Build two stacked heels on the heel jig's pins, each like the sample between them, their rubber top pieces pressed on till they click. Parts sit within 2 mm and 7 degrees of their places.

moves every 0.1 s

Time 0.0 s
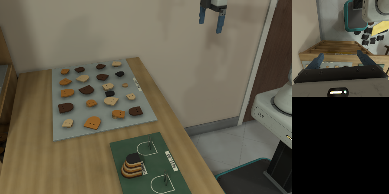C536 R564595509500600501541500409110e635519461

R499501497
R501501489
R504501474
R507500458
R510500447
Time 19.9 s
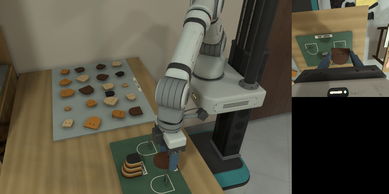C536 R514643375500600500530500405062e545554456

R500500500500499500500
hold
hold
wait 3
R498512501500494501500
R496524502500489501500
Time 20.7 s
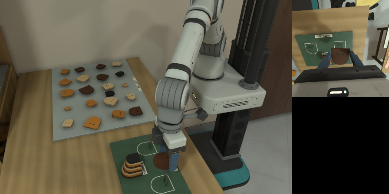C536 R514645375500600500534500406062e545555456

R497529501500491500500
R499525501
R501518501
R501512500
R500514500
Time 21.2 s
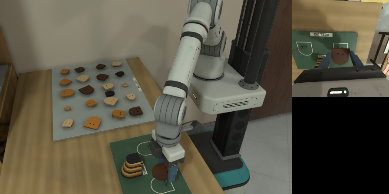C536 R513657376500600500542500409061e543559453

R500520500
R501527500
R501528501
R501526501
R501529502
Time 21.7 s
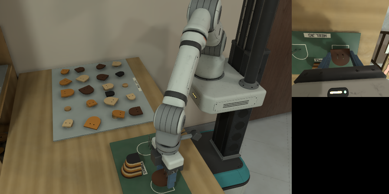C536 R513665375499600499541499409060e542562450

R501523501
hold
hold
hold
R501499501
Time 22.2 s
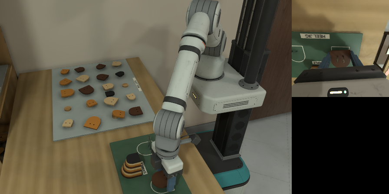C536 R513669375500600499541499409060e542564450

R501486501
R501473501
R500461500
R500457498
R501455497
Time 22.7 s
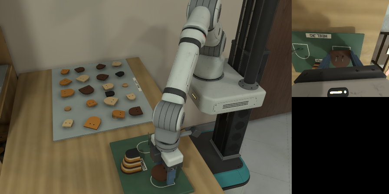C536 R512660376500600501541501409060e543560453

R502464496
R502476497
hold
hold
hold
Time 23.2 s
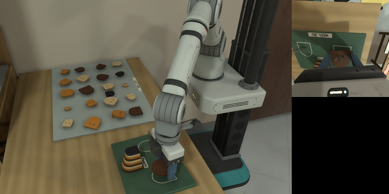C536 R513655376500600501541501409060e544558454

hold
hold
hold
R501490497
R502495496
R503499496
